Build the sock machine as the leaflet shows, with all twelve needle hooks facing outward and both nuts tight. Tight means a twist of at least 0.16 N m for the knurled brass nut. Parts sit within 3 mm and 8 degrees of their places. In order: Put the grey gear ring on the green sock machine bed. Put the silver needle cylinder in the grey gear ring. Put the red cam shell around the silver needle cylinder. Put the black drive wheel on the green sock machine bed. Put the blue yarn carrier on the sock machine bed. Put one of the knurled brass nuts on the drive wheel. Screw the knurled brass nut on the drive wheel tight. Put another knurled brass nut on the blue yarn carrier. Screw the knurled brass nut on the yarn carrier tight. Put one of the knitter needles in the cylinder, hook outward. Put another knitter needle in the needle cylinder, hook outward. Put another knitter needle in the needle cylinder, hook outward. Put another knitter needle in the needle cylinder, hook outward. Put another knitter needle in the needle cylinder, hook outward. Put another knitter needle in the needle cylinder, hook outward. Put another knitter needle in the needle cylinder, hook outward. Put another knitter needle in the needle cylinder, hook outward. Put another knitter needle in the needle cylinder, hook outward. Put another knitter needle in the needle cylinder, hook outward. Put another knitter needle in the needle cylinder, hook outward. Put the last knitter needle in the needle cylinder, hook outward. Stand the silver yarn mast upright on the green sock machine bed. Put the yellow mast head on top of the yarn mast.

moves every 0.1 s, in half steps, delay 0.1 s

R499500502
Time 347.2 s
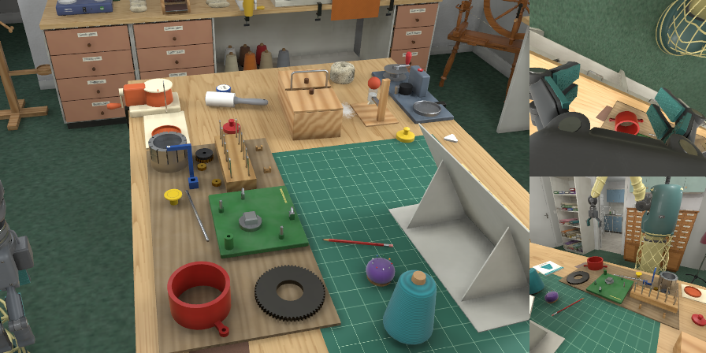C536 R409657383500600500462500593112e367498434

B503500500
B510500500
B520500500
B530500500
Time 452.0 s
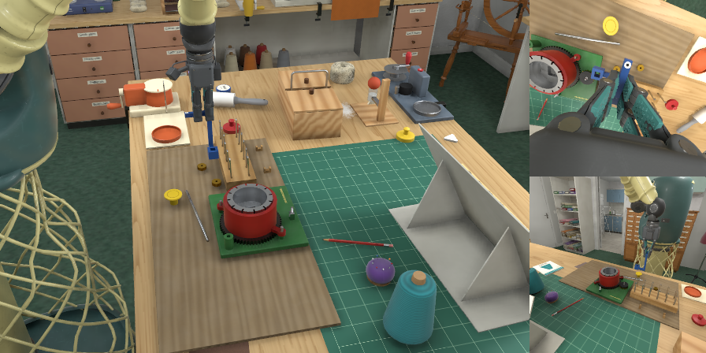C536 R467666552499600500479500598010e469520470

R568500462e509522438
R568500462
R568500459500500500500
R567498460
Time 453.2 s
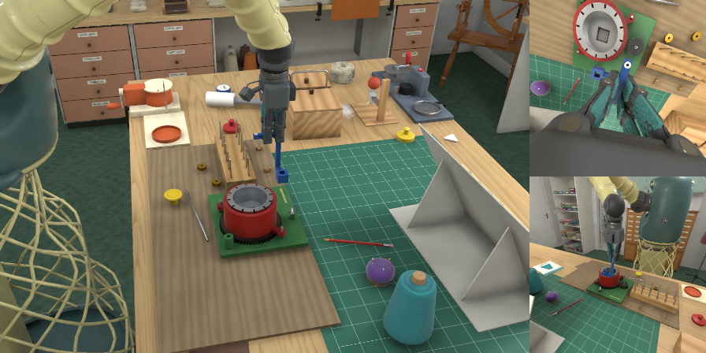C536 R511667527499600500479499598010e473535441

R517532493
R506520500
R499518502
R496524502
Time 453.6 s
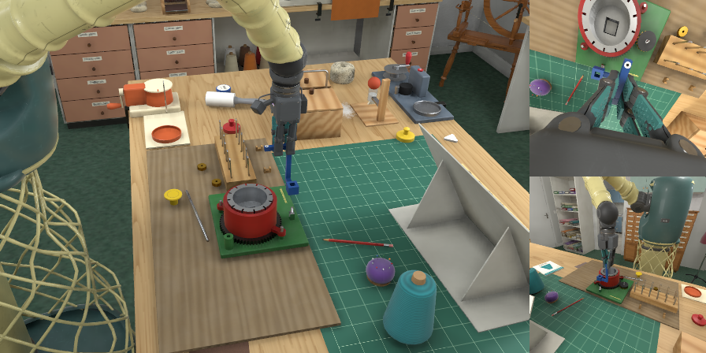C536 R514674525499600500479500598010e475539442

R499528502
R499530502
R499530502e513516506
R500526500
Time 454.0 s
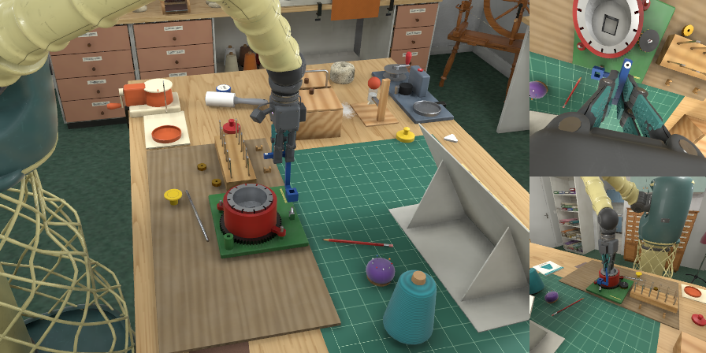C536 R514679525499600500479500598010e477540445

R500520500
R499514502
R499506502
hold
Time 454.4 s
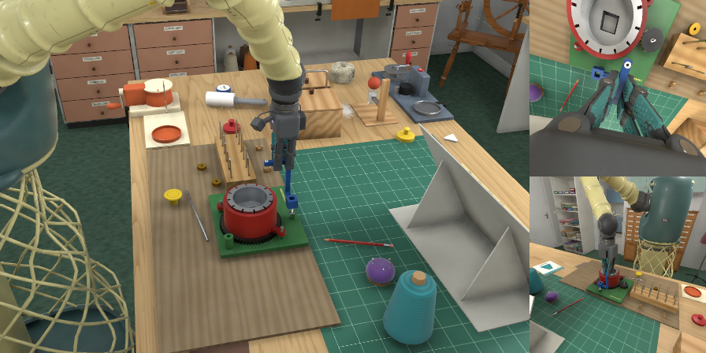C536 R514684525499600500479500598010e479543446

hold
hold
hold
R500502500
R500506500
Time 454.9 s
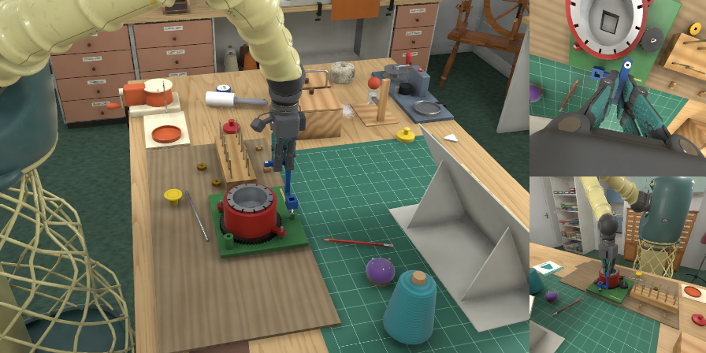C536 R514684525499600500479500598010e479543446

R500510500
R500512500
R500514500
R500514500
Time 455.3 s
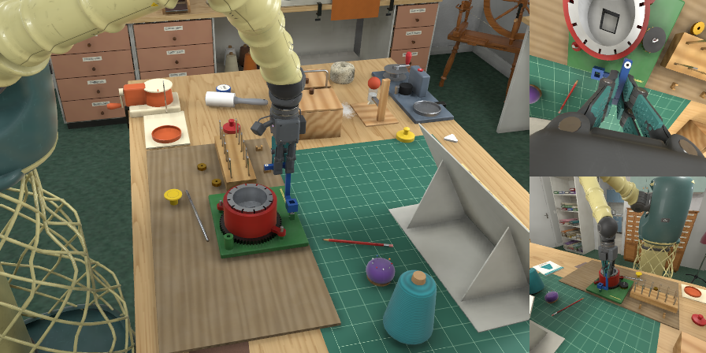C536 R514688525499600500479500598010e480545447

R502512501
R500512503
R499510502
R499506502
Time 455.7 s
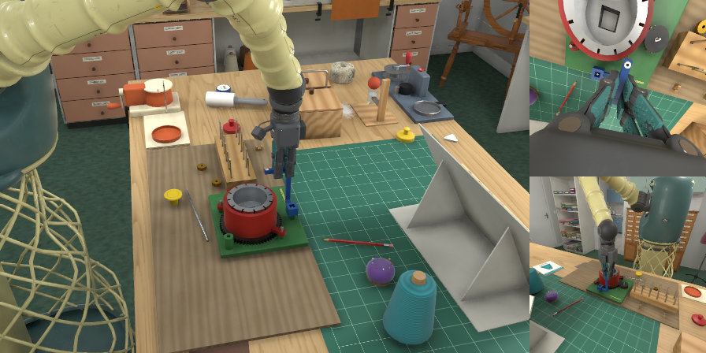C536 R514690525499600500479500598010e481546449

R499502502e500506494
hold
hold
hold
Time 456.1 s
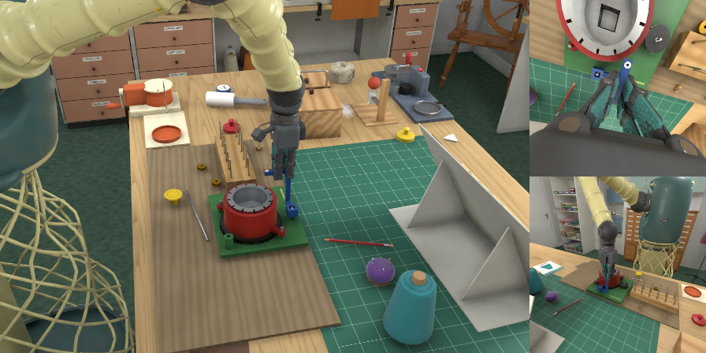C536 R514691525499600500479500598010e481547448

R499500502
R499502502
R500506500
R500508500
R499510502
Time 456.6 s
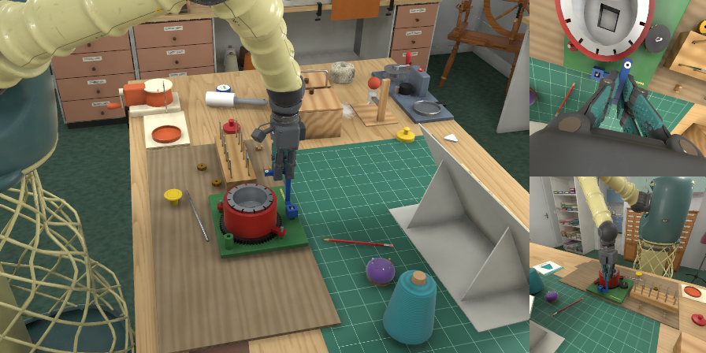C536 R514692525499600500479500598010e482547449

R499508502
R499508502
R499508502
R499506502
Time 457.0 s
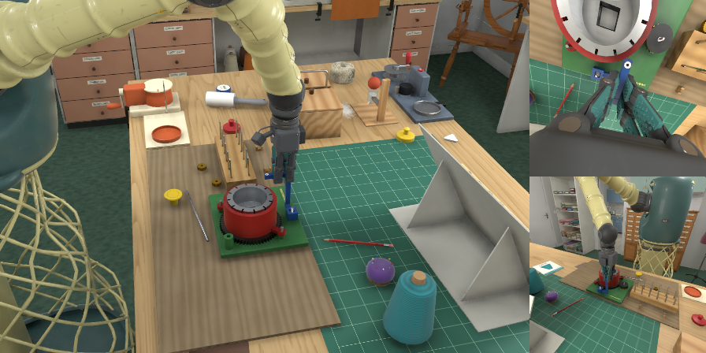C536 R514694525499600500479500598010e483548450

R500504500
hold
hold
hold
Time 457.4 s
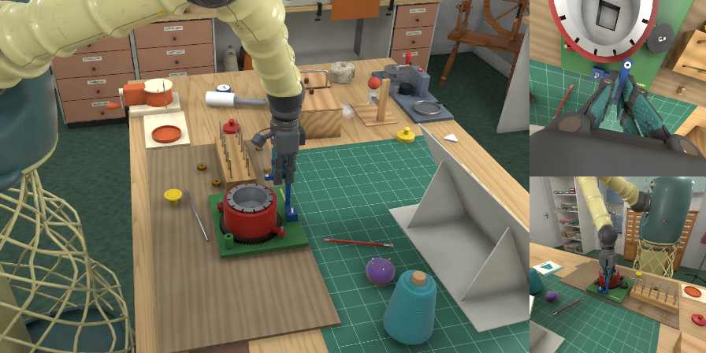C536 R514695525499600500479500598010e483549450

R500502500500500500514
R500502500500500500513
R499500502
hold
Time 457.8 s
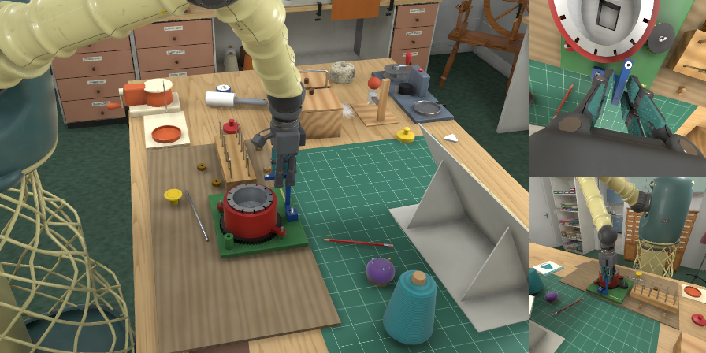C536 R514695525499600500479500598023e483549450

hold
hold
hold
R500480500
R498462499e487482481
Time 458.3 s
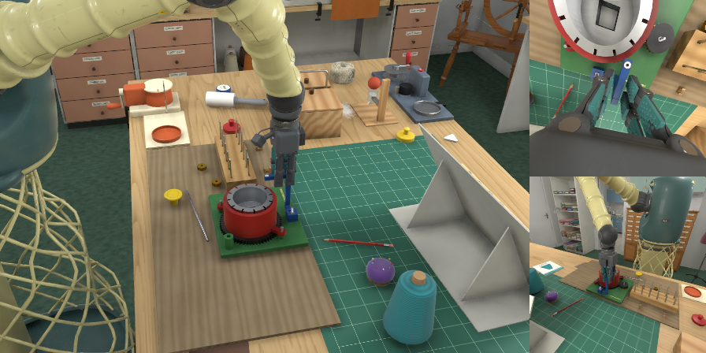C536 R514695525499600500479500598023e483549450

R496458502500498500500
R495464503500492500500
R492472506500480500500
R489478509500470500500
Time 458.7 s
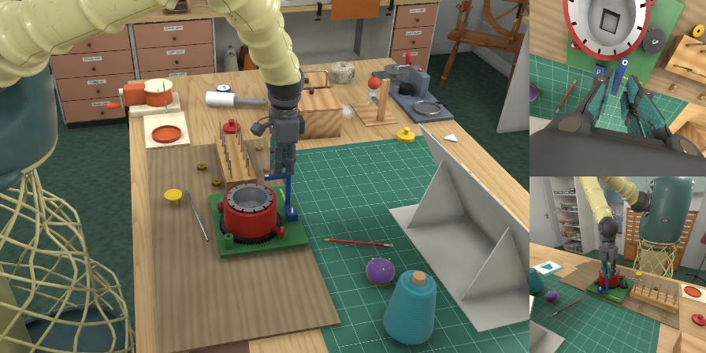C536 R513685526500600500472500596023e479544446

R482486511500466500500e498502490
R477490514500464500500
R476496516500464500500
R478498516500464500513e503506500
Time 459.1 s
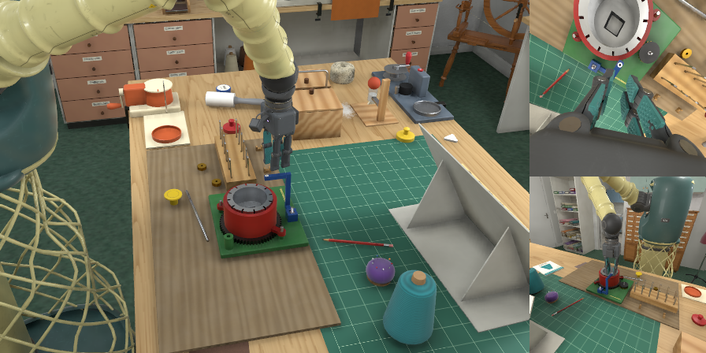C536 R510683528500600500451500587023e479544445

R480500514500464500500
R481500513500464500500
R481500513500464500500
R480498514500466500500e503506500
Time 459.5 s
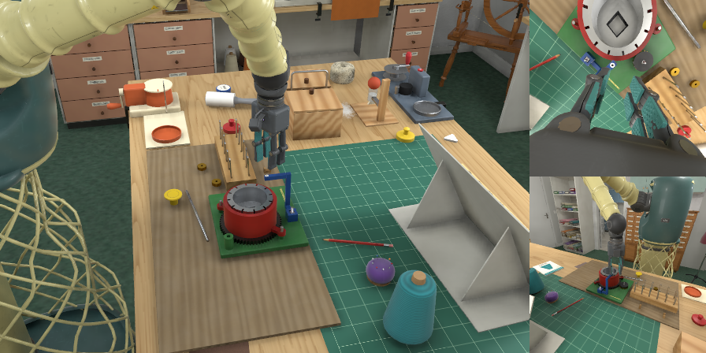C536 R506683531500600500429500571036e480544446

R480498514500466500500
R480498514500464500500
R481498513500464500500
R481498513500464500500e503506500
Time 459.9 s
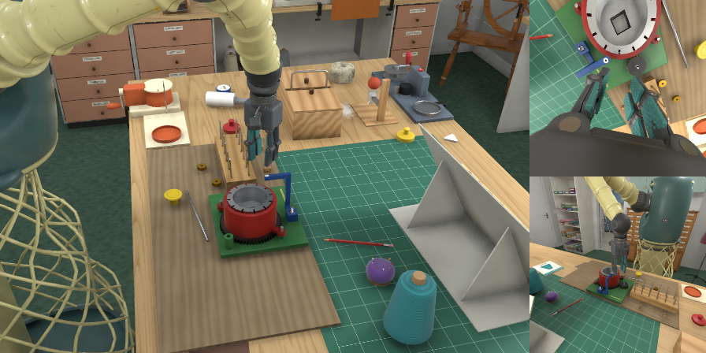C536 R501683534500600500411500546036e480545447

R479498511500464500500
R479500511500466500500
R481500513500466500500
R480500514500464500500e504508501
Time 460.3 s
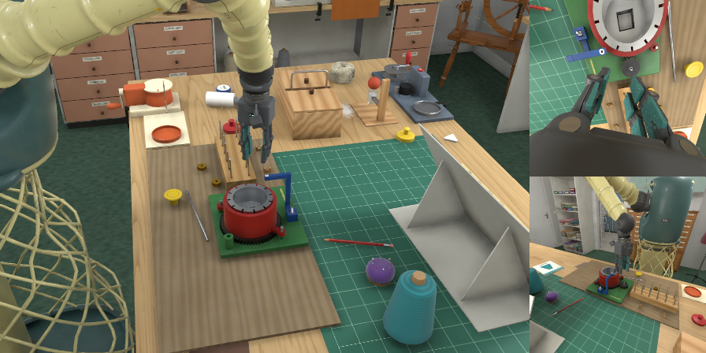C536 R497683536500600500402500521036e481546448

R480500514500464500500
R479500511500464500500
R481498513500464500500
R480500514500466500500
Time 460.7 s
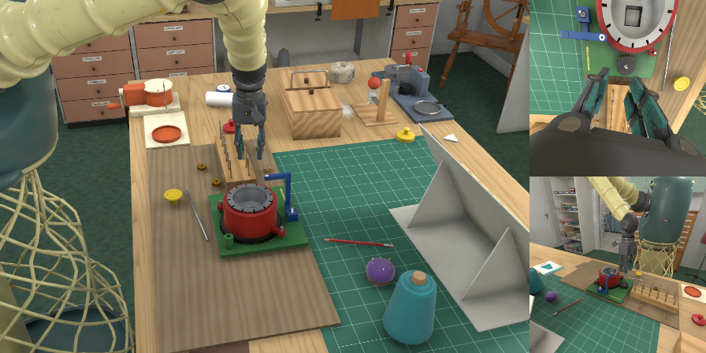C536 R493683539500600500400500497036e481546449

R480502514500466500500e505508504
R478502513500464500500
R479502511502464501500
R481502513502464501500
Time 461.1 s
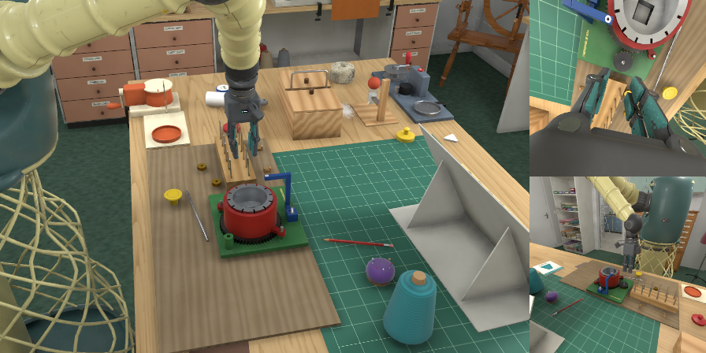C536 R488683542500600500405500468036e482547451

R482504514500464500500e506508511
R481504513500464500500
R479506511500466500500
R480504514500466500500
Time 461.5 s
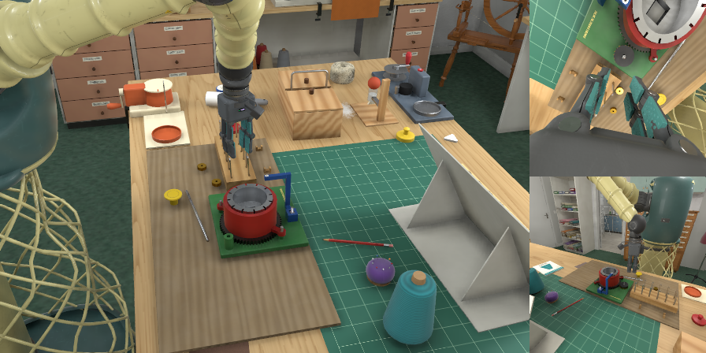C536 R485684544500600500415500447036e483548452

R480504514500464500500e505508512
R480504514500464500500
R481506513500464500500
R481506513500464500500
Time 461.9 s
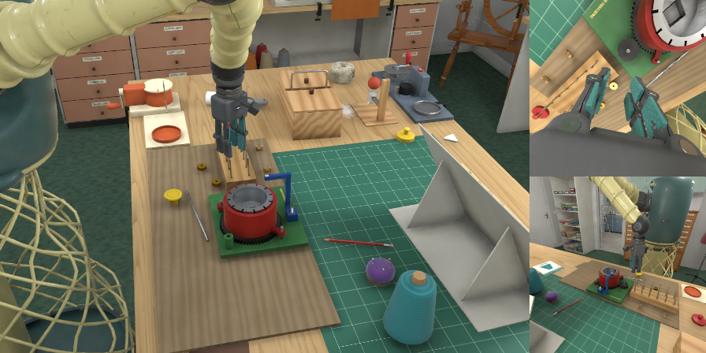C536 R480686547500600500435500424036e484549457

R479506511500466500500e506508511
R479504511500466500500
R481504513500464500500
R480504514500464500500
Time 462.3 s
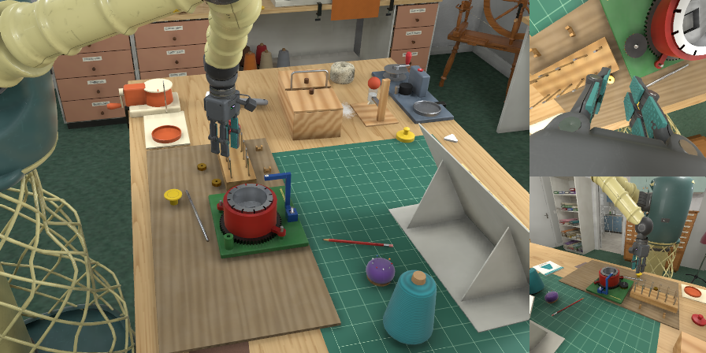C536 R477687550500600500455500411036e485550459

R480504514500464500500e505508512
R480506514502464501500
R479506511502466501500
R479506511500466500500
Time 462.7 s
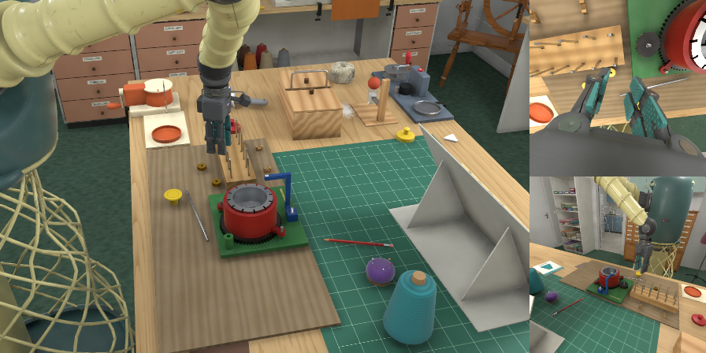C536 R472688553500600500483500401036e487551463

R477508514500464500500
R476512516500464500500e507510522
R481518513500464500500
R486524509500466500500
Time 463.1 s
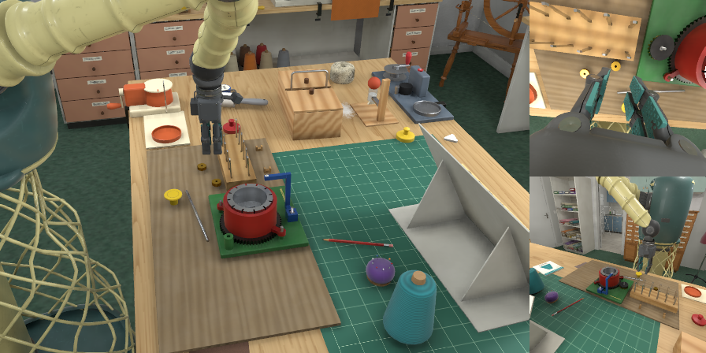C536 R467691556500600500510500401036e488552469

R490532505500478500500
R495536503500490500500e511528515
R497534503
R500534500
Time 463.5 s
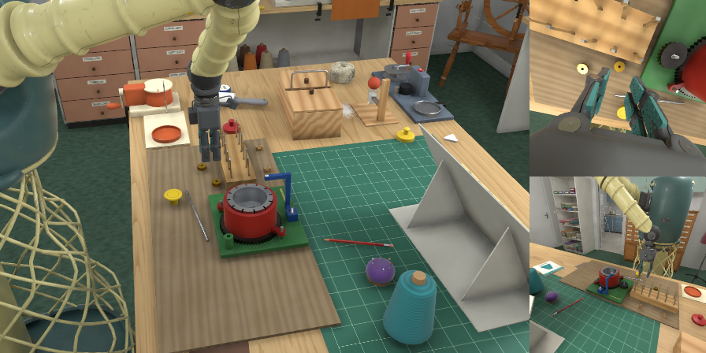C536 R466698557500600500521500402036e490557473

R501540498
R498548499e514536515
R499554502
R499552502
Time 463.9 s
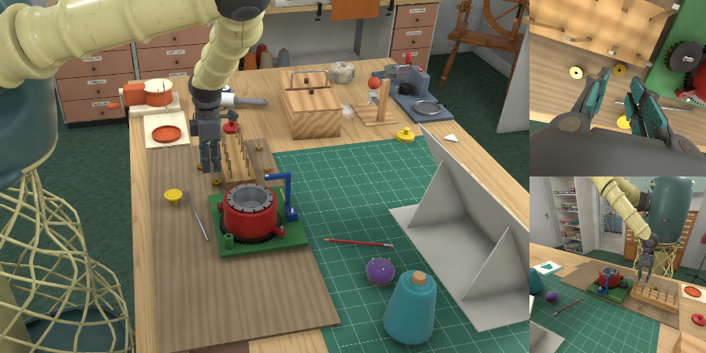C536 R466708557500600500521500402036e493564477

R497540500
R498526499e505524504
R500512500
hold
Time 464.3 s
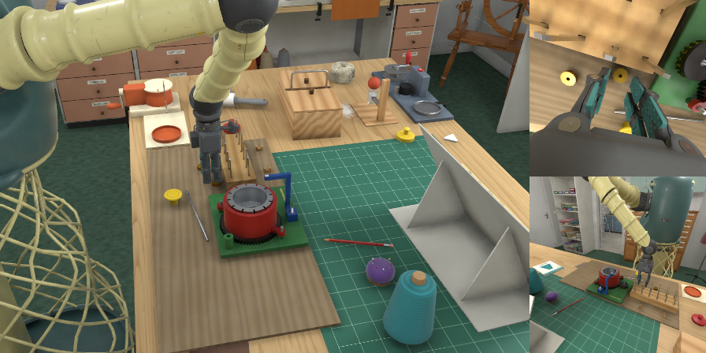C536 R466715556500600500521500402036e494569479

hold
hold
R497504500
R496508499
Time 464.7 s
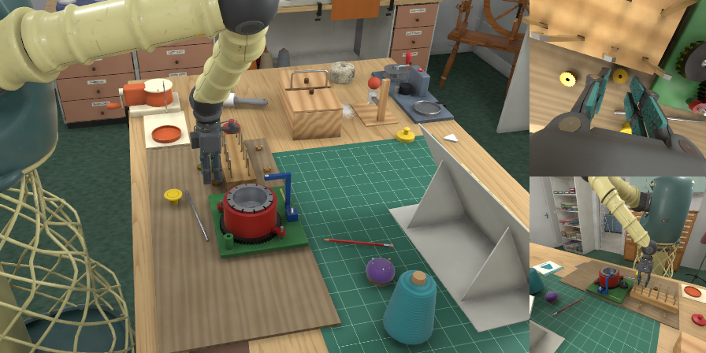C536 R466715557500600500521500402036e494569479

R496514499
R497518500
R497518500
R500518500
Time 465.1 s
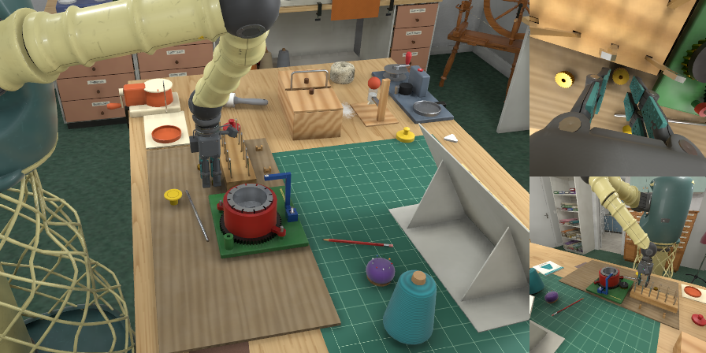C536 R465718556500600500521500402036e494571480

R500514500
R500510500
hold
hold
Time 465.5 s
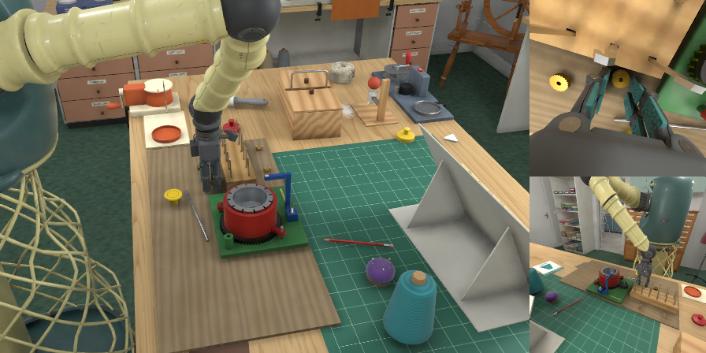C536 R465721556500600500521500402036e495573481

hold
R500500500500500500492
hold
hold
hold
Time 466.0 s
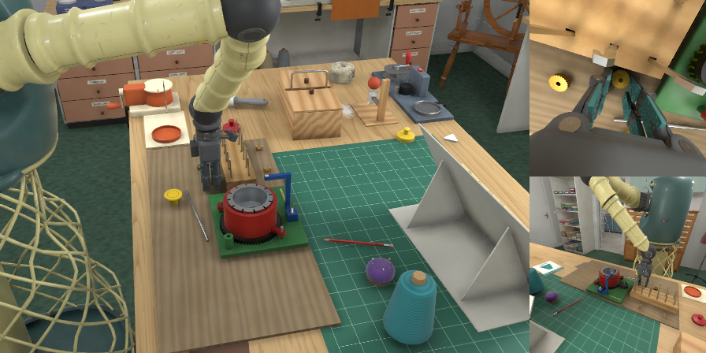C536 R465721556500600500521500402028e495574481

R499500502500500500485
hold
hold
hold
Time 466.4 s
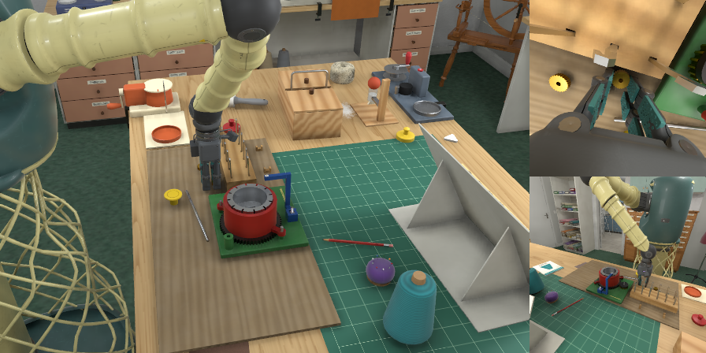C536 R465721556500600500521500402024e495574481

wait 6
R500486500e499494489
R500468500
R498452499
R497442500e489456482
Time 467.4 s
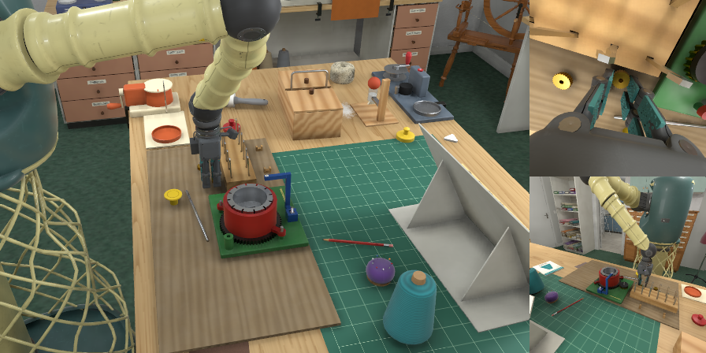C536 R465718556500600500521500402024e494572480

R497438500
R498438499
R498440496e486458474
R501442496
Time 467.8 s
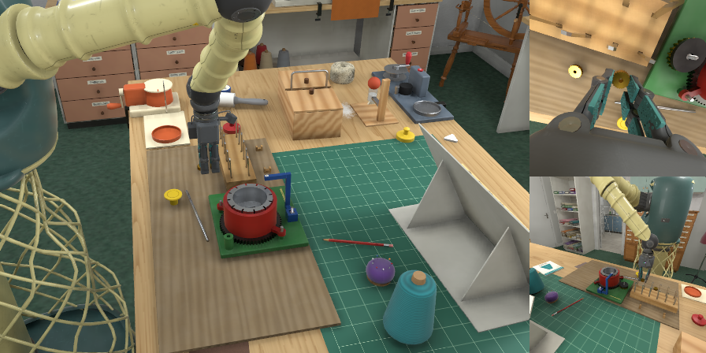C536 R465705556500600500521500402024e492561476

R506450490
R515460483500502500500e488474463
R524474476500504500500
R533484468500504500500
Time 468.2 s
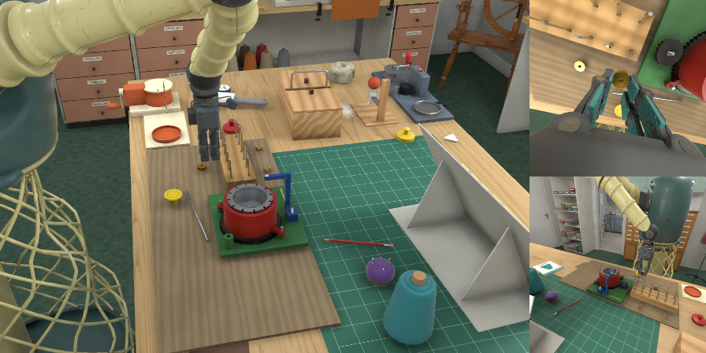C536 R467693553500600500520500402024e488553466

R540494461500506500500e491500447
R543500458500506500500
R544502456498504499500
R545500457498504499500e490506451
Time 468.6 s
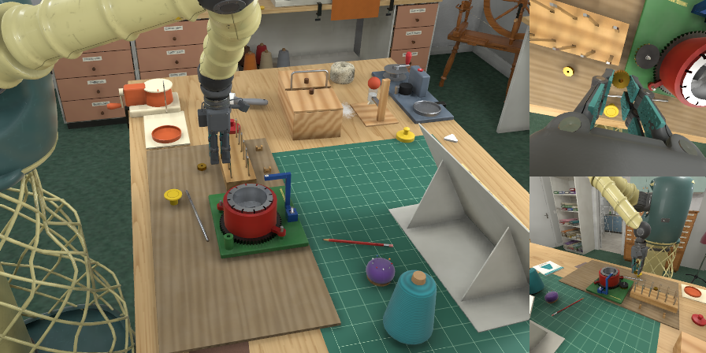C536 R476692544500600501516501401024e486553454

R541504462500506500500
R539510465500506500500
R525512477
R509514492
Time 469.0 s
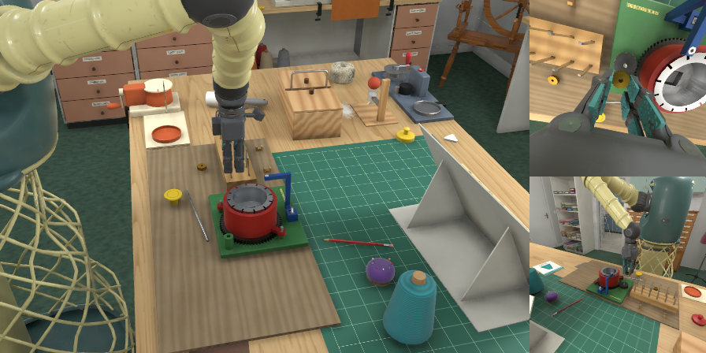C536 R484693537500600501513501401024e485555447

R503520500
R500526500
R500530500e511522509
R499530502
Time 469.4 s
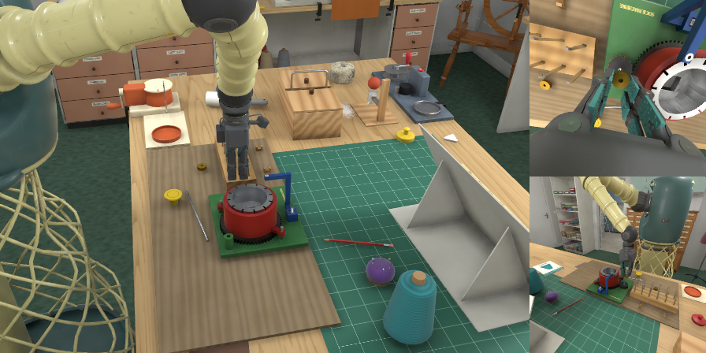C536 R485699535500600500513500401024e486558448

R499528502
R499526502
R499520502
R497514500
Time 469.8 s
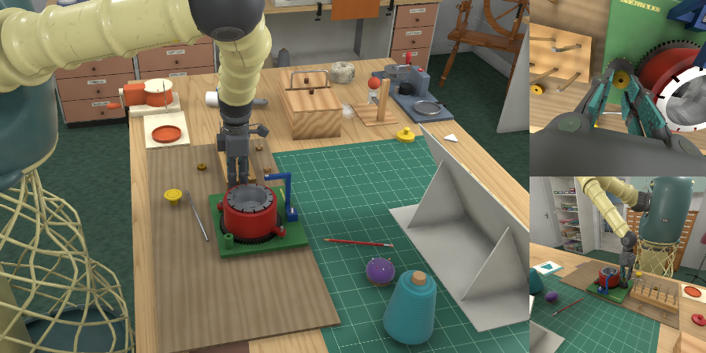C536 R485705536500600500513500401024e488562451

R500506500
R500502500
hold
hold
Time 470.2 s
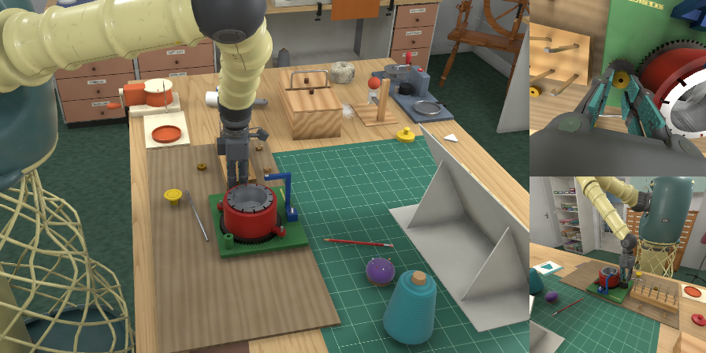C536 R485706535500600500513500401024e488562451

R497500500
R496502499e501506496
hold
R498500499
hold
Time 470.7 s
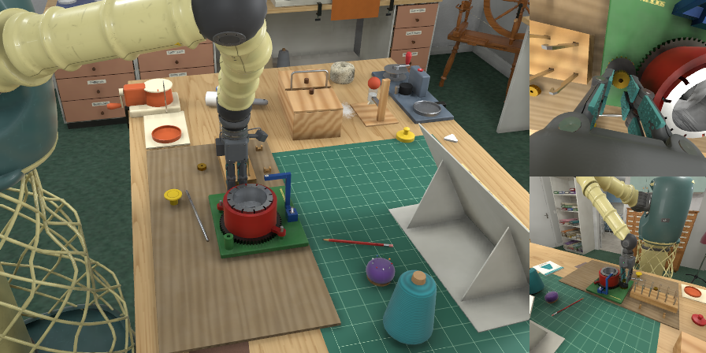C536 R485707535500600500513500401024e488563451

hold
R499500502
R499502502
R500504500
R500504500
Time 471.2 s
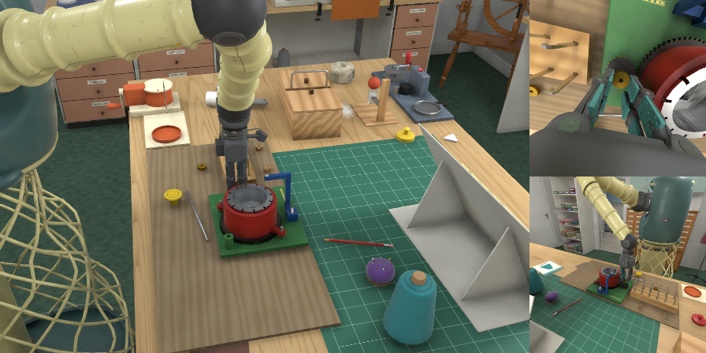C536 R484707535500600500513500401024e489563451

hold
hold
hold
R499502502
R500504500
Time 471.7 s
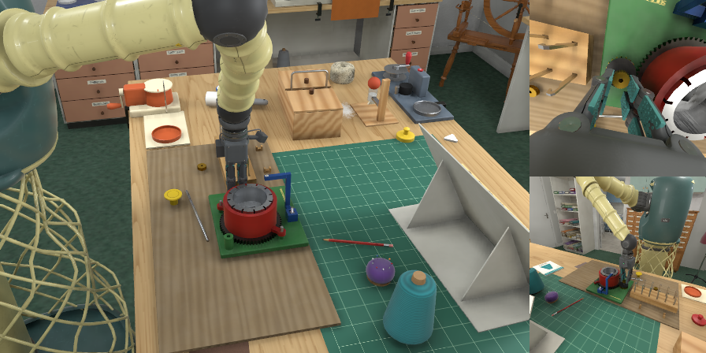C536 R484708535500600500513500401024e489564451

R500504500
hold
R499502502
hold
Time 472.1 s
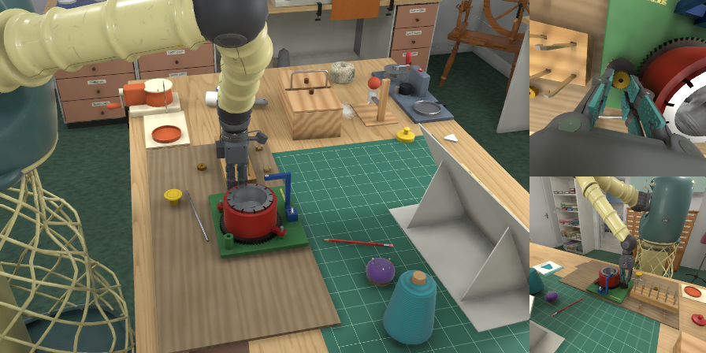C536 R485709535500600500513500401024e489564452

hold
hold
R498500499
R498502499
R499504502
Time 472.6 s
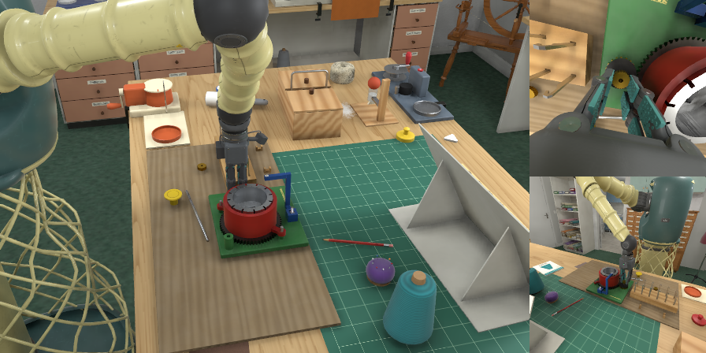C536 R484709535500600500513500401024e489564452

R500504503
hold
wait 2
R498502499
R500504500
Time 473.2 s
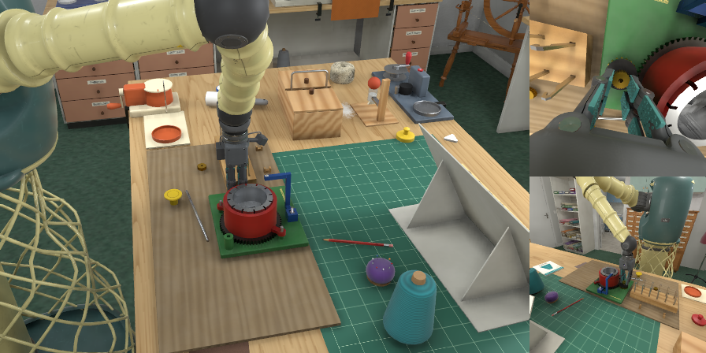C536 R485710535500600500513500401024e489565452

R499504502
R499502502
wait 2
R499504502
R499506502
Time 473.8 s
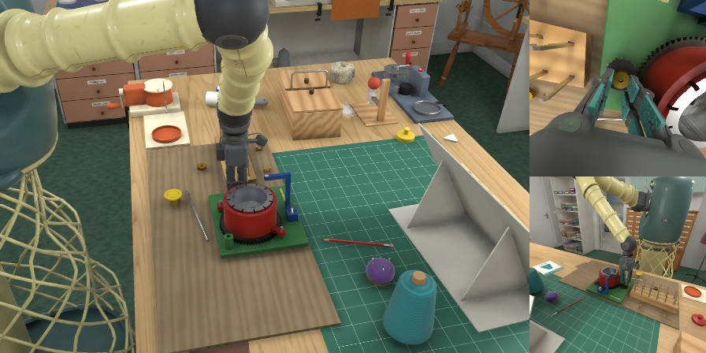C536 R485710535500600500512500401024e489565452

R499508502
R499510502
hold
hold
R499508502499508502500
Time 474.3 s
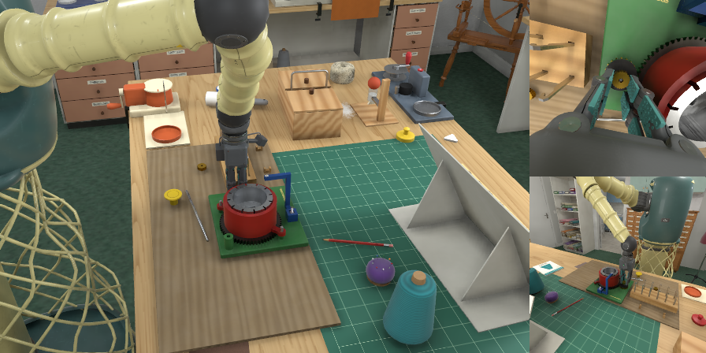C536 R484710535501600500512500401024e489565453

R499506504499518502500e501512498
R499506504499526502500
R500506506500534503500
R500506506500536503500
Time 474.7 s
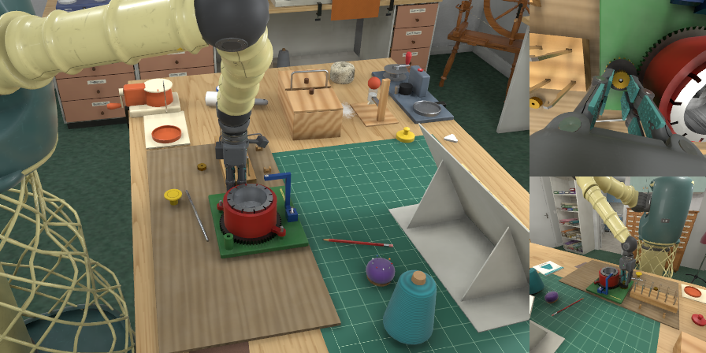C536 R485710536500600500494500400024e489566452

R499506507500538500500e504510501
R500506506500538500500
R500504506502538501500
R500504506500538500500e503512497
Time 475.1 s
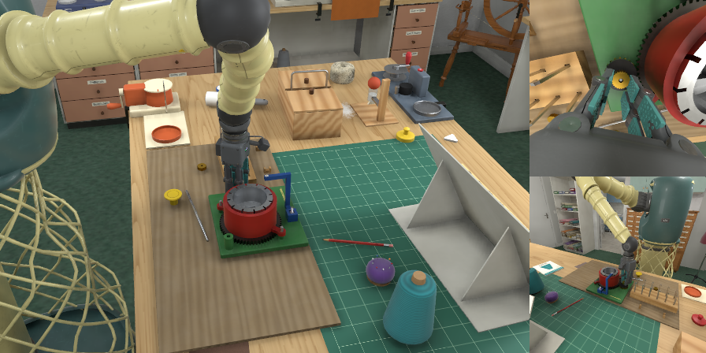C536 R485710537500600500467500406024e490567453

R500504506500536500500
R502504504502536501500
R503504505502538501500
R503504505500538500500
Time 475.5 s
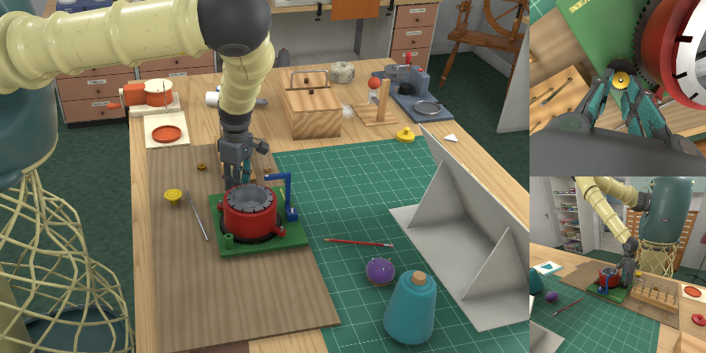C536 R485710538500600500442500418024e490568453

R503506505500538500500e503512497
R505504504502538501500
R505504504502538501500
R505504504500538500500
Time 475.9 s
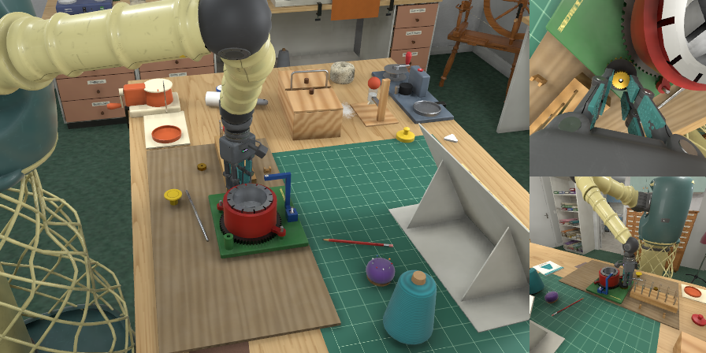C536 R486710539500600500422500437024e490569452

R505504504500538500500e501510496
R505504504500538500500
R504506501500536500500
R504506501500536500500
